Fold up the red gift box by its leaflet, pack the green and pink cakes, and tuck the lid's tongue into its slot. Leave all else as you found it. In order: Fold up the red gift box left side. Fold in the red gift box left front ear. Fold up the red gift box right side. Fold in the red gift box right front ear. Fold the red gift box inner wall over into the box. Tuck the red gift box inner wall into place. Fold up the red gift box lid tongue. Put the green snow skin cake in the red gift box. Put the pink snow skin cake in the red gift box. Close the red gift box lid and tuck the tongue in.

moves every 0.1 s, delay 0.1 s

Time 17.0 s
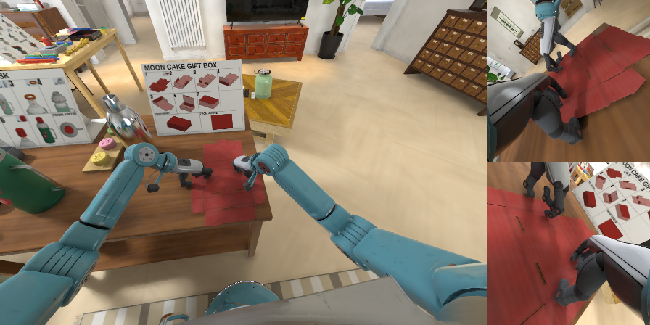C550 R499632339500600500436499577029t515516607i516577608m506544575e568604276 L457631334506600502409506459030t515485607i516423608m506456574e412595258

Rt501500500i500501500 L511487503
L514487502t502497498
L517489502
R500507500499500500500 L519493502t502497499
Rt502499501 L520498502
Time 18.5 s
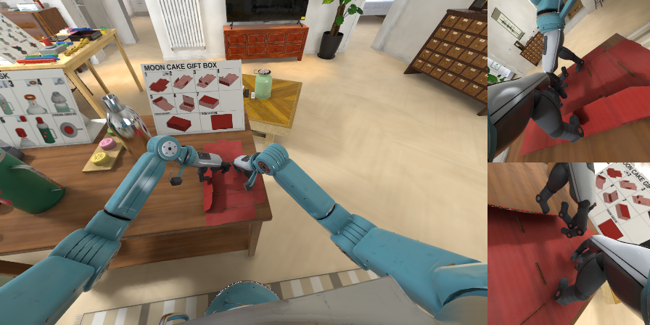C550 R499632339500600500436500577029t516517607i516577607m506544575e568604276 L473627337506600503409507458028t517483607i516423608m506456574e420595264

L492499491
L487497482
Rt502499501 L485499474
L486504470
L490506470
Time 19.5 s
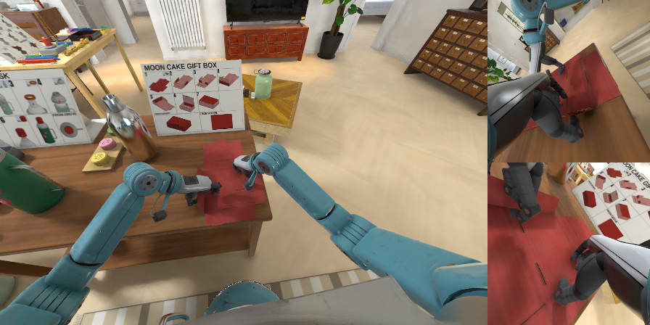C550 R499632339500600500436500577029t516517607i516577607m506544575e568604276 L468628314506600504415507448028t516483607i516423608m506456574e410602243

Ri499502501 L512495508500482500500
L511494512500481500500
L508495515500481500500e524507503
Rt502498500 L505496517500482500500
L501497519500482500500
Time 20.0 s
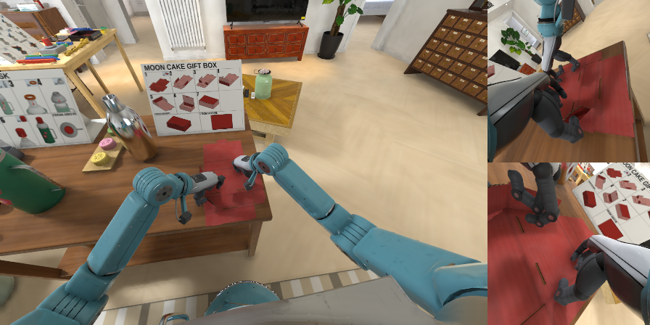C550 R499632339500600500436500577029t516517607i516577607m506544575e568604276 L473626318505600505438507422029t516483607i516423608m506456574e419607242

L498498520500481500500t500500499e511500509
L495500518500481500500e503497510
L492500515500482500500e499496509
L490501513501482501500t500501500e499497507
L491502511501482501500
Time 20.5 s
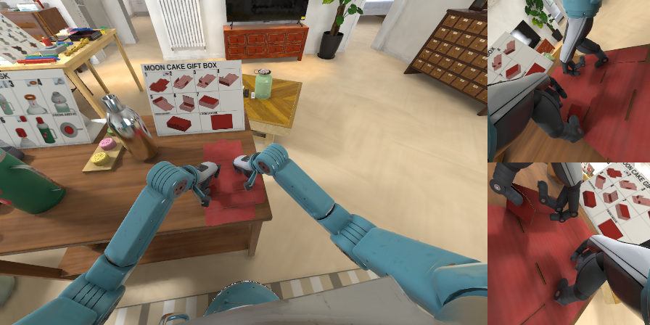C550 R499632339500600500436500577029t516517607i516577607m506544575e568604276 L472625326503600506465507407028t516483607i516423608m506456574e424606247

L492502509500484500500e501498506
L493501507500488500500e495495507
L495500504500493500500t499500500
L500499500500498500500
Ri499503501 L504495493500506500500
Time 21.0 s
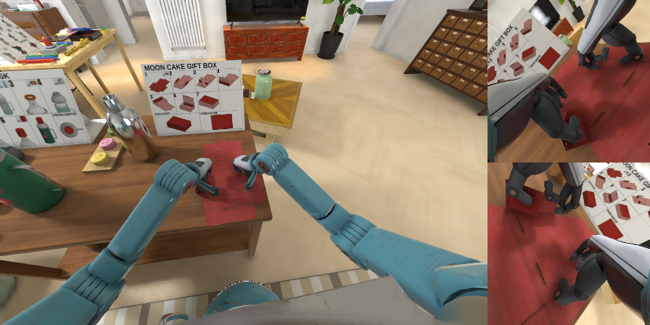C550 R499632339500600500436500577029t516516607i516577607m506544575e568604276 L467625331501600507492507401029t516484607i516423608m506456574e424605249

L507489487500511500500
L505480488500508500500
L501476493
L500483498
hold
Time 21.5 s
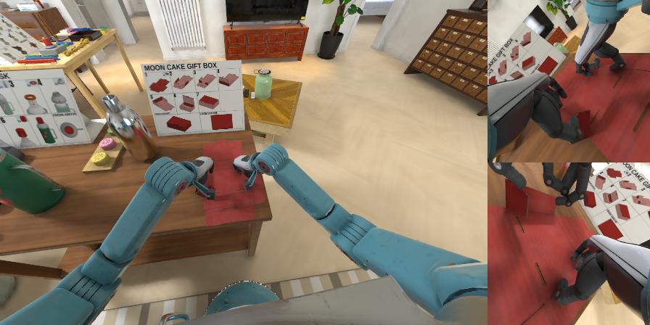C550 R499632339500600500436500577029t516516607i516578608m506544575e568604276 L469617326501600508482508402029t516484607i516423608m506456574e422604250

hold
Ri499502501
hold
hold
L501500502499504500500t500499500i500502500
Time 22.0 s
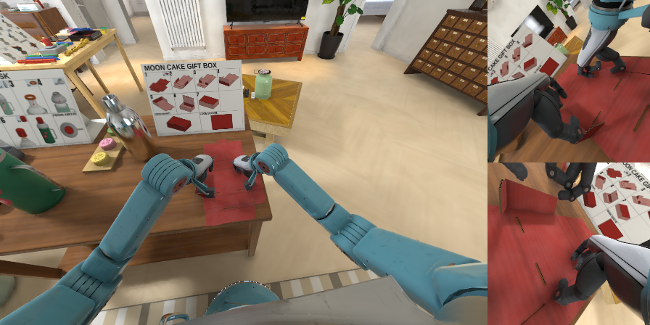C550 R499632339500600500436500577029t516516607i516578608m506544575e568604276 L469615326501600507482508402029t516484607i516423608m506456574e422604251

Ri499501501 L501500503498508500500t501495500i501505500
L501501504498509501500i501505500
L501502504498509501500t501495500i501505500
L502501504498509501500i501505500
R500505498i500501501 L501500504498509500500i500505500
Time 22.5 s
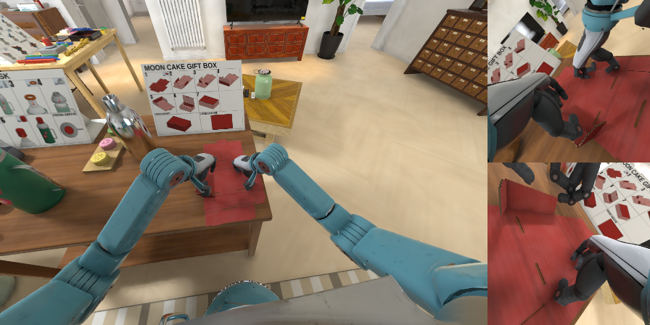C550 R499632339500600500436500577029t516516607i516578608m506544575e568604276 L470616327501600504470505405022t516479607i517429608m506456574e420602253

R502493499499499500500 L501501504498509500500t500499500i500505500
R505480500500496500500 L501501505499509500500t500497500i500505500
R507480504501490501500t499500500 L501501504499509501500t501496500i501505500
R509491506501485501500t498501500i500499499 L501502503498508501500t501496500i501505500
R510498507500483501500 L501509502499505500500t501496500i501505500
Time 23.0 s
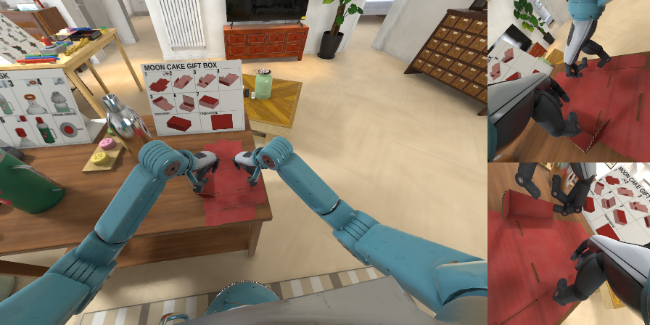C550 R501627339499600500430499572031t518515607i516579609m506544575e570602279 L471616329500600502455502411014t517475607i518436608m506456574e419599257

R510499507500482502500 L501516501500502500500t500496500i500505500
R509499507501482502500 L500520500t500496500i500505500
R509500507501482502500 L500520500t500496500i500505500
R510500507501482502500 L500520500t500496499i501506499
R510499508501482501500 L500520499t500496499i501506499
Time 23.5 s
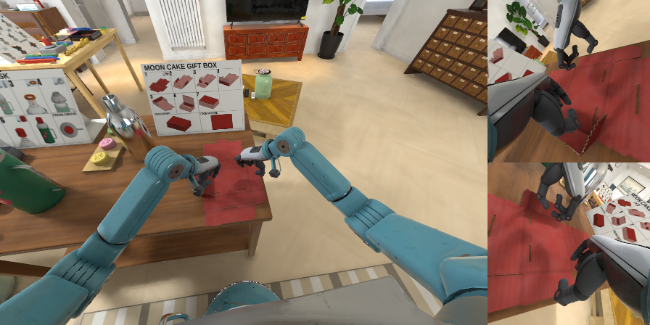C551 R506626343496600501411496545030t516516607i516578608m506544575e577597284 L471623330500600500450500413004t517469607i518444608m506456574e418600255

R510499508500482501500 L499519499t500496499
R509501507500483502500 L499517500t500496500i500502500
R507511505501488501500 L500515500t500496500
R504520503501492501500 L501512500t500496500
R501516501 L500508499t500496500
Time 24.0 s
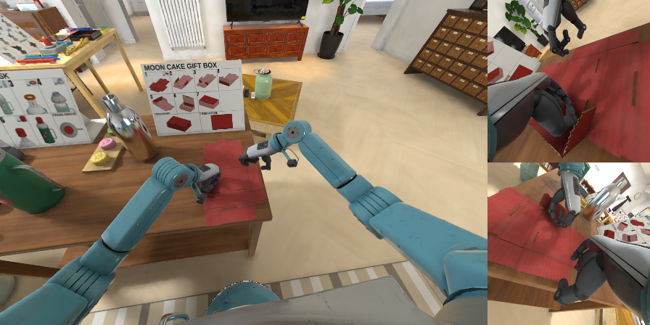C551 R510628347494600501402493517030t516516607i516578608m506544575e579593289 L471633330500600501450501413000t517463606i519449607m506456574e419602251

hold
R500502501 Lt500496500
hold
hold
R499504500 Lt501495497i501505498m500500499
R498507500 Lt502488492i502511493m500500497
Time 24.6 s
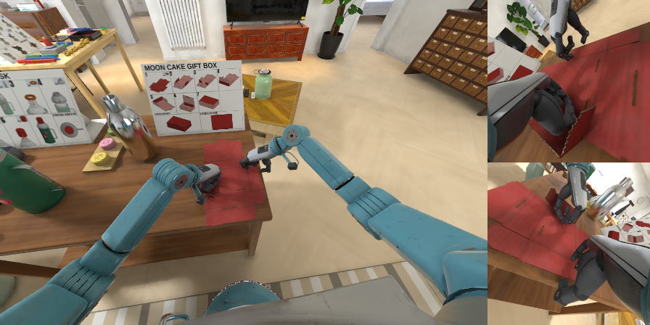C550 R511632347493600501401493513030t516516607i516578608m506544575e578593289 L471633330501600501450502413000t517460606i519449607m506456574e419603251

R496506500 Lt503482488i503516489
R494505499 Lt503483489m500500497
R493505498 Lm500500497
R493505498 Lm500500497
Rt501500500 Lm500500497
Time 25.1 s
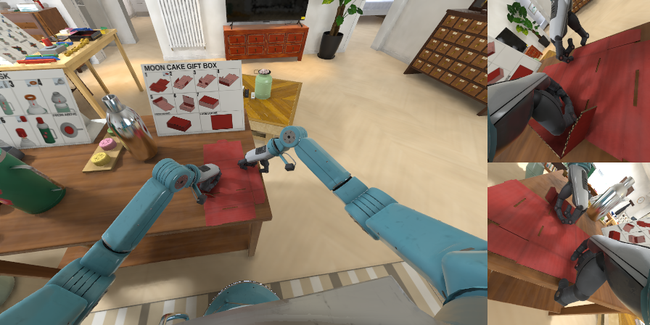C550 R509633347493600501401493514029t515517607i516578608m506544575e577594289 L471633330501600502451502413000t517460605i520450606m506456570e419603251

R496504499 Lm500500497
R496500499 Lm500500497
R496496498 Lm500500497
R495492498t502502499 Lm500500497
R494489498 Lm500499498
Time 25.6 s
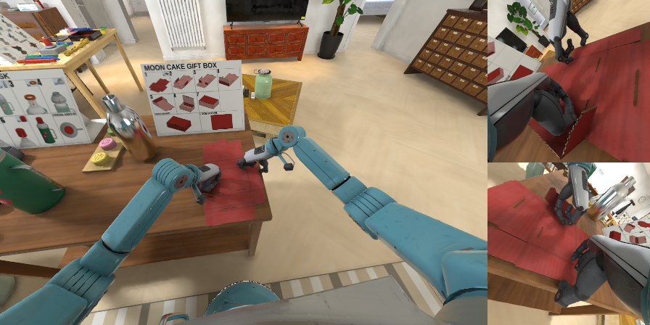C550 R508632347494600501401494513031t514515608i516578608m506544575e576593289 L471633330501600502451502413000t517460605i520450606m506456565e419603251

R492487498t503503498
R489487498 Li503515489m500499499
R486488497t504503498
R484490496t504503498
R481493495t504503498
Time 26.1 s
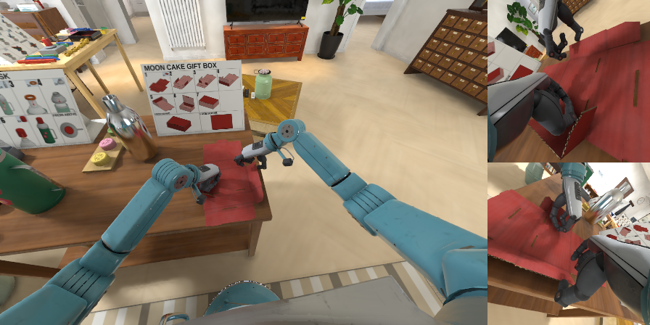C550 R505625347493600501401493513030t515516607i516578608m506544575e575592291 L470633330501600502451502413000t517460605i520450606m506455563e418603251

R480498495499500500500
R481504496 Lt503483489
R483507497
R487509497t501497501
R488507498
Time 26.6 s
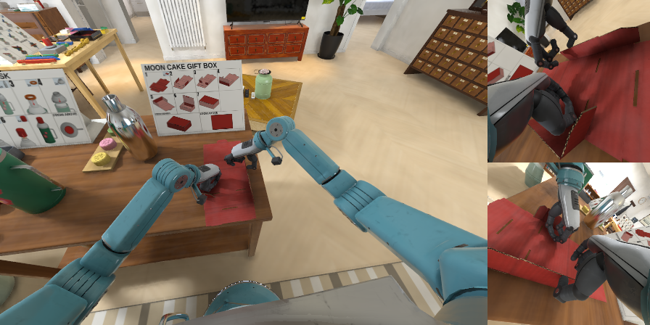C550 R496623345494600500401494513026t518519606i516578608m506544575e570592292 L471633330501600502451502413000t517460605i520450606m506455563e419603251

R490508498t499497501
R492508499
R495507499t498499500
R497506500
Rt499499500
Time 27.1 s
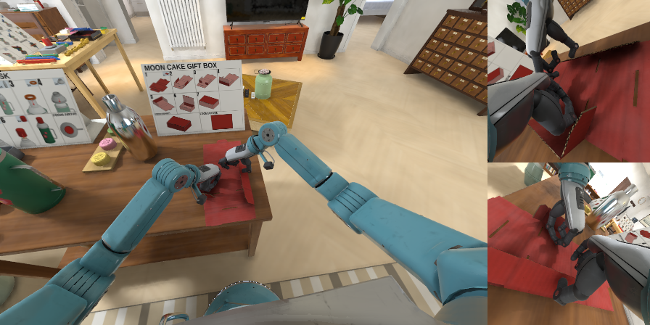C550 R492627343493600500401493513030t517516607i516578608m506544575e567593292 L471633330501600502451502413000t517460605i520450606m506455563e419603251

R502502500t499499500
R510499494
R519497486
R524498476
R525502468t500500499
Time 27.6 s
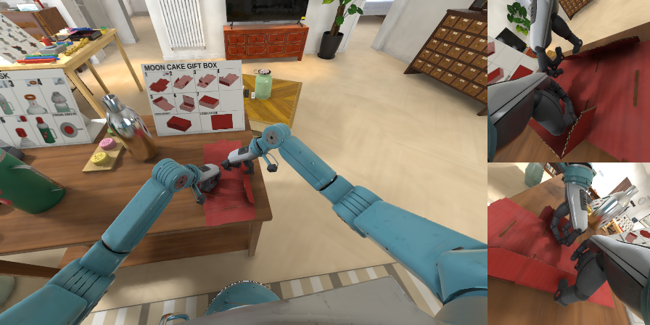C550 R495627340493600501401493513030t516516607i516578608m506544575e571594289 L471633330501600502450502413000t517460605i520450606m506455563e419603251

R521505464
R516505464t500501500
R509504468499505500500e516511474
R502502475499510500500
R494498486500514500500
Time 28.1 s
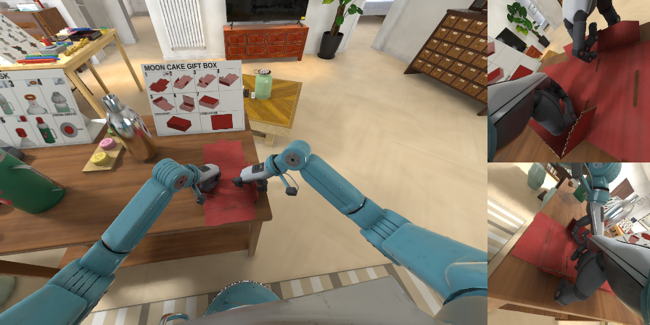C550 R505628322493600501402493516029t516517607i516578608m506544575e585600276 L471633330501600502450502413000t517460605i520450606m506455563e419603251

R489495498500517500500
R486494505500518500500
R486495508500519500500
R487496512500519500500
R488496516500518500500
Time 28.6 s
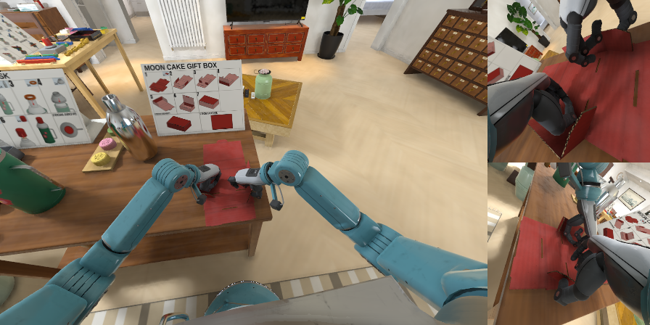C550 R500626320493600503411493546029t516517607i516578608m506544575e580605271 L471633330501600502451502413000t517460605i520450606m506455563e419603251

R492497519500518500500
R496499519500518500500
R500500518500519500500t500500499
R502501517500519499500
R504501515500518499500e490500501
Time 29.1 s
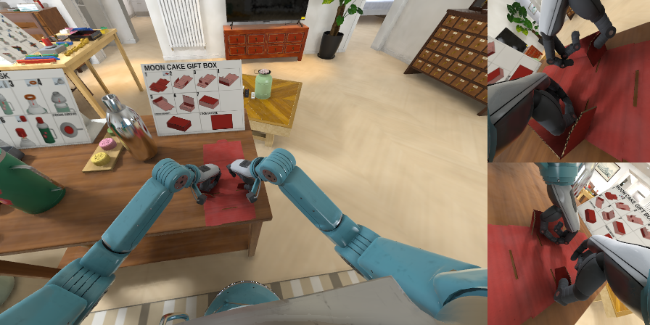C550 R497624329495600505432493573029t516517607i516578608m506544575e569607271 L471633330501600502451502413000t517460605i520450606m506455563e419603251

R505501514501518500500t500499500e496498505
R505502511501516500500
R505503508500512500500e499499504
R503502504500507500500
R501500500500501500500t499500500
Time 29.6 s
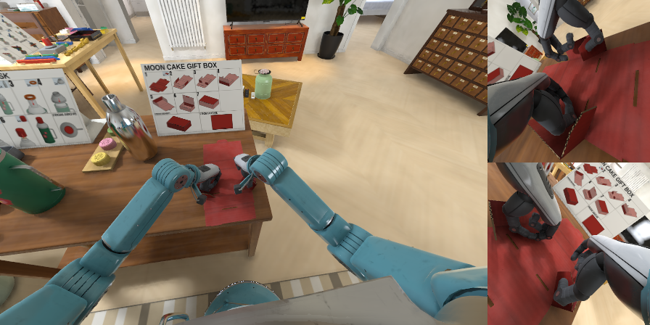C550 R499625336496600506457493590030t516516607i516578608m506544575e566607272 L471633330501600502451502413000t517460605i520450606m506455563e419603251

R498494491500494500500
R497486486500490499500
R500475491500492500500
R505468499
R505478502
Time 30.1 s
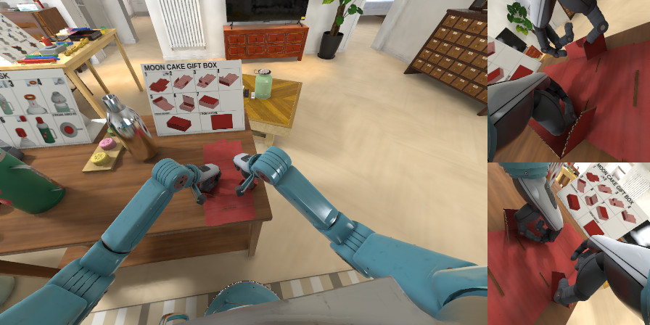C550 R499619332496600506450493586030t516516607i516578608m506544575e567606274 L471633330501600502451502413000t517460605i520450606m506455563e419603251

R501492501
hold
hold
hold
hold
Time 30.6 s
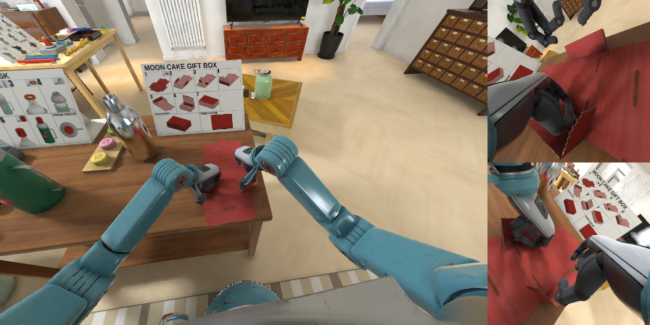C550 R500613332496600506450493586030t516516607i516578608m506544575e567604276 L471633330501600502451502413000t517460605i520450606m506455563e419603251

R500499505499489498500
R499498510498478495500
R499497512497474495500
R498497511497474495500
R498496512497474495500
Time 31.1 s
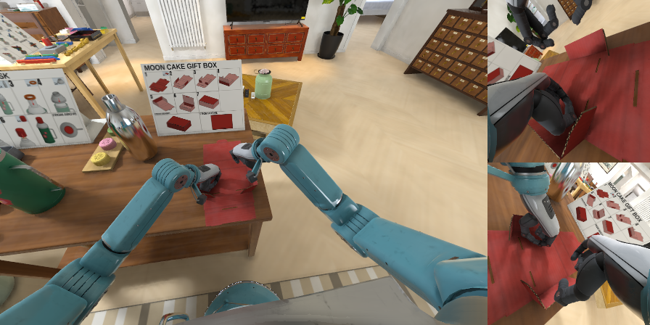C550 R499612335500600503429498571030t516516607i516578608m506544575e569600283 L471633330501600502451502413000t517460605i520450606m506455563e419603251

R498497512497473495500
R498497511497473495500
R498498511497474495500
R498497511497474495500
R498496510498474495500
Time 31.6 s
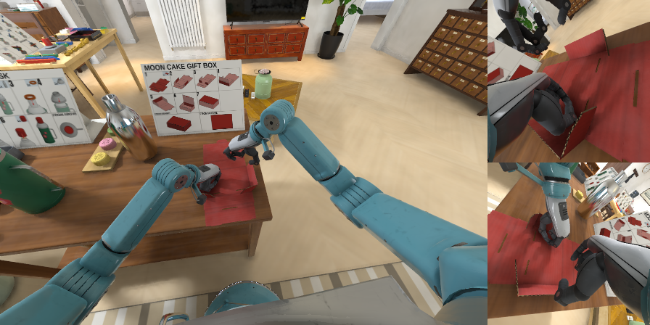C550 R499610341510600500405509528030t516516607i516578608m506544575e568589295 L471633330501600502451502413000t517460605i520450606m506455563e419603251

R498496510498474495500
R498497510497476496500
R499498507498485497500
hold
R500501500500499500500
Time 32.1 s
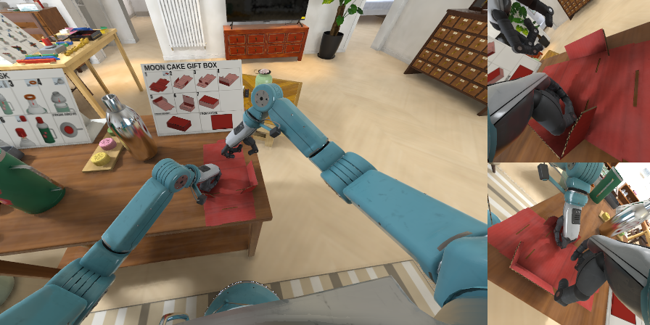C550 R498608346517599502402517486030t516516607i516578608m506544575e560578304 L471633330501600502451502413000t517460605i520450606m506455563e419603251

R500501500
hold
hold
Rt501499504i500503506m500500504
Rt504492512i501512514m499501520
Rt500482516i502521516m498522541
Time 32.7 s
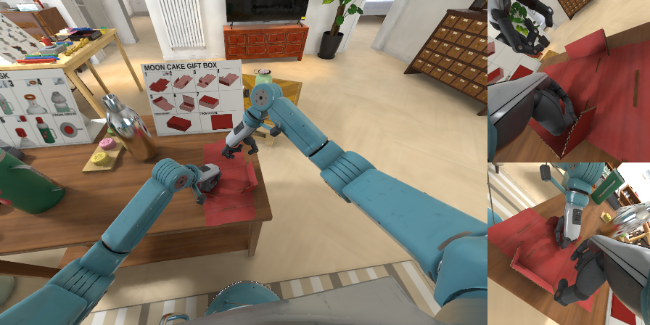C550 R498608346517599502403517485032t516515609i516580612m506544577e560578304 L471633330501600502451502413000t517460605i520450606m506455563e419603251

Rt499477512i504522509m498555544
Rt498481504i505513502m499553528
Rt500489500i503506500m500538509
Rt499495499m500518500
hold
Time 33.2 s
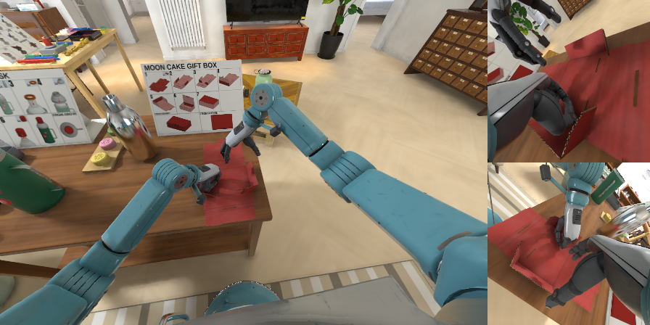C550 R498608346517599502403517486096t516489623i521606624m504600626e560578304 L471633330501600502451502413000t517460605i520450606m506455563e419603251

hold
R500518501
R500534501
R498536500
R495529500
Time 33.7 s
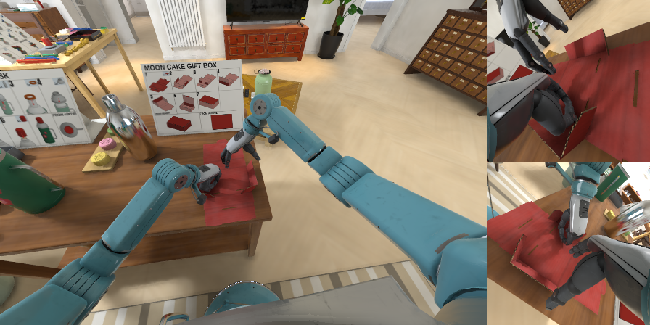C550 R498617346517598502403517486096t515488623i521606624m504606625e560581302 L471633330501600502451502413000t517460605i520450606m506455563e419603251

R494521500
R494515500
R496511500
R497509500 L500506498
L500499499
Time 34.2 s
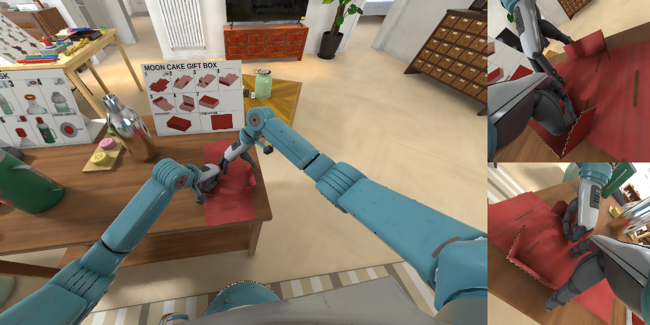C550 R495626346516599502402516486096t515487623i521606624m504604625e558584300 L471633330501600502451502413000t517460605i520450606m506455563e419603251

L500493499
R501507499t500502501m499505500 L500492501t503482489
L500496501
Rt500503501m499506500
Lt503482488
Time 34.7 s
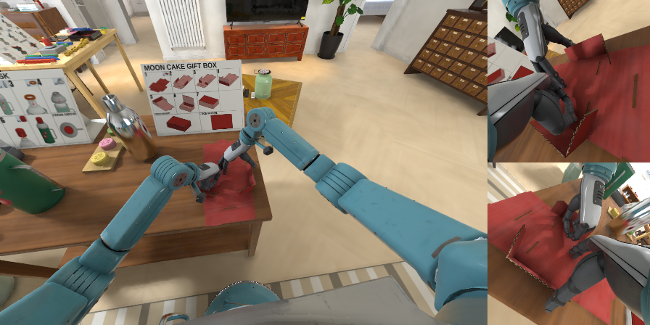C550 R495626346515599502402516486096t515485622i521606624m505603625e558584300 L471631330500600501450501413000t517459606i520450607m506455563e418602252

Rt500504501m499507500 L500497500t503483488
Rt500504501m499508500 L502480499t502492494i502506494m500500502
L503463497t499508500i498488500m500501506
Rm498509500 L506460492500498500500t498521502i497476501m500503508
L508467487500496500500t498523503i497479502m500501508
Rm498510499 L509482483501490499500t499517501i498484500
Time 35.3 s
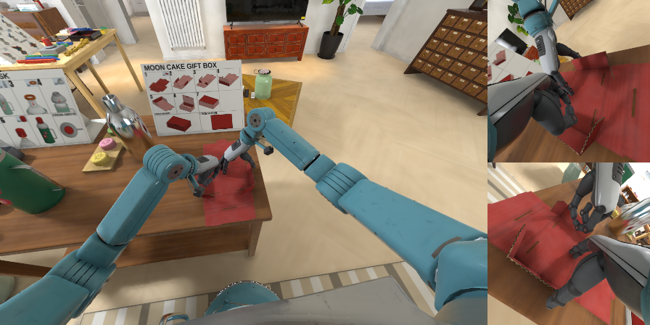C550 R495626346515599502402515486096t515489623i521606624m505604626e558584300 L472618328500600501451501413003t516466606i518439607m506456568e419600256

L510494479502484499500m500499504
Rm498511498 L511501477503482499500
Rt501500500 L511503476503483499500
Rm498511498 L510509472502487499500e508512479
Rt500499500 L509515467501492499500
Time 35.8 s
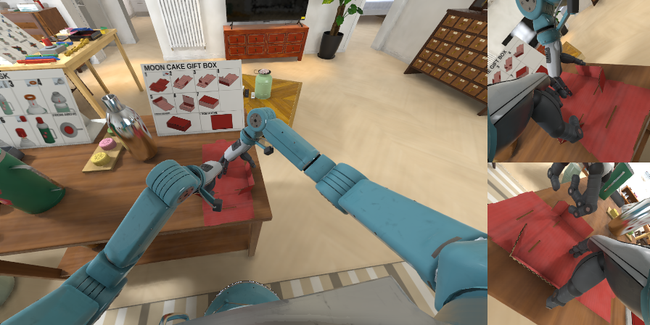C550 R495626346515599502402515486096t515490623i521606624m504608625e558584300 L478613316501600506476506403028t516483607i516423607m506456574e425605250

Rt500498500m499507500 L508520463
L507524463
Rm499506500 L504533475
L501538488
Rm499505499 L500526496
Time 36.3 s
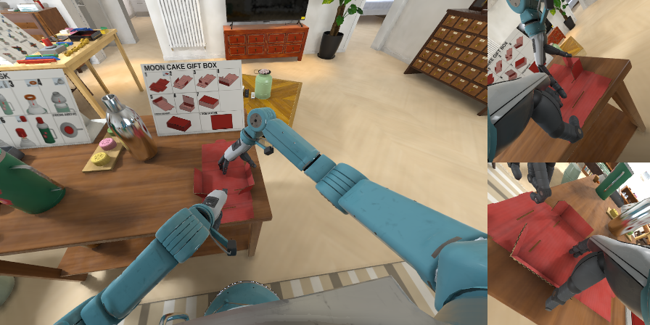C550 R495626346514599502402515486096t516487623i521606624m504608625e558584300 L482625299502600507483507402028t515483607i516423607m506456574e424611233

L500509500500500500500
L499501501
Rm500505500
Rm500504500
hold
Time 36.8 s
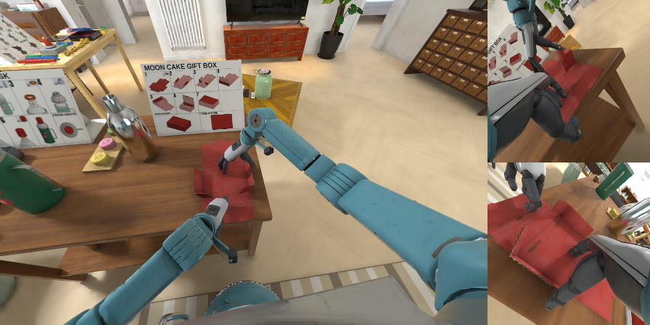C550 R495626346514599502402515486096t516488623i521606624m504608625e558584300 L482632298501600507483507402028t515483607i516423607m506456574e422611229

hold
Rm500503500
hold
L499501501
L497504502
Rm500503501 L495506503
Rm500502501 L496505505
L498502507
L498501507i500499501
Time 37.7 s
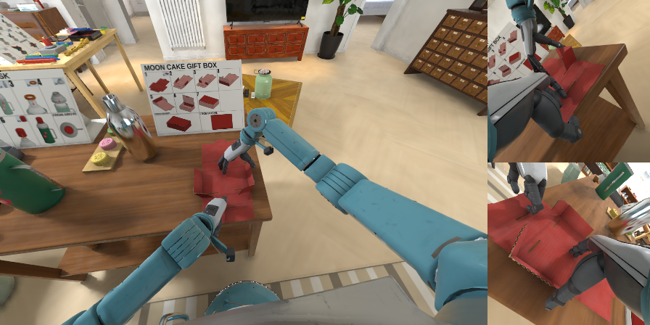C550 R495626346514599502402515486096t516488623i521606624m504607625e558584300 L481633298501600507483507402028t515483607i516423607m506456574e421611229

L498501506
Rm500502500 L498501505
L499500504t499499499
L499497504t499498499e499498505
Rm500501500 L500494504
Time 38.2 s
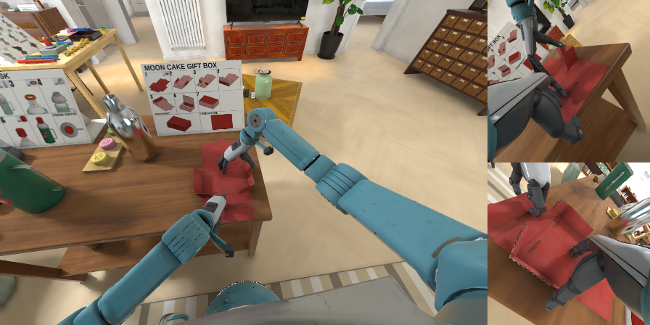C550 R495626346514599502402515486096t516488623i521606624m504607625e558584300 L480633300501600507483507402031t517485608i516423608m506456574e421610231

L500489504t498497498
Rm500501501 L499485505t497496498
L498484506t497497498
L498483507t498497498
Rm501500501 L498483508t498497498
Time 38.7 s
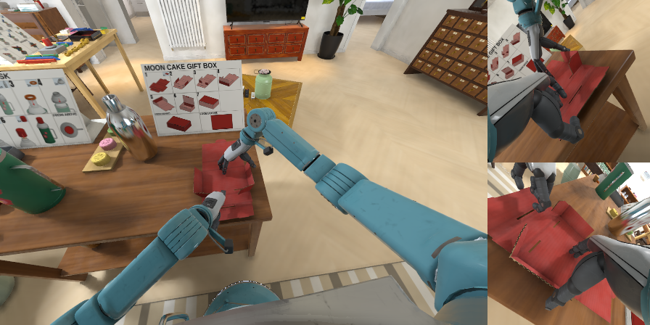C550 R495626346514599503402515486096t516488623i521606624m503607625e558584300 L480628301501600507483507402030t516484607i516423608m506456574e422610234

L498484510
R502507499m502500501 L498484513
L497482516
L496481519t499500499
L495482522500499500500
